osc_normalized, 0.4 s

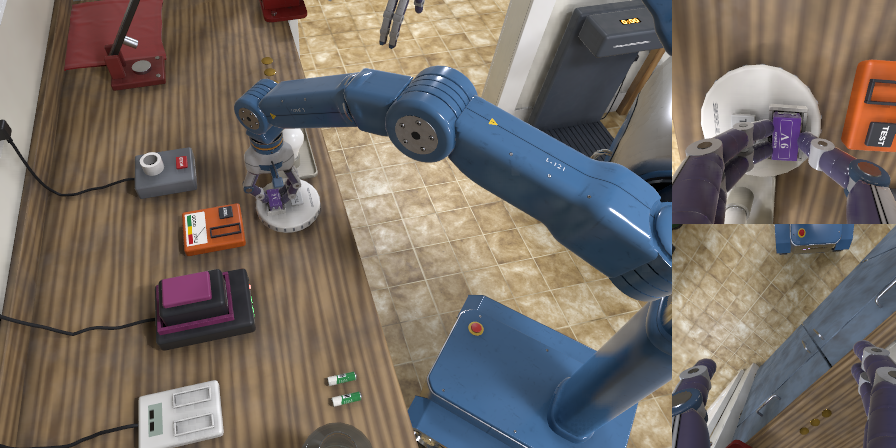R 659 -225 1114, 0 0 -100, 0 100 0, 126, tips 0 -75 146, 12 74 147, -12 74 147. L 704 223 950, 0 0 -100, 69 72 0, 21, tips 0 21 145, 12 -17 146, -12 -17 146. Camera 252 718 1760, 31 -50 -81, -85 -53 1

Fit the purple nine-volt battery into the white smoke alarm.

[0.000, 0.000, 0.000, 0.000, 0.000, 0.000, -1.00, 0.000, 0.000, 0.000, 0.000, 0.000, 0.000, 0.000, 0.000, 0.000, -0.008, -0.006, 0.068, -0.001, -0.004, 0.000, 0.52, 0.000, 0.074, 0.014, 0.000, -0.059, 0.011, 0.000, -0.055, 0.010]
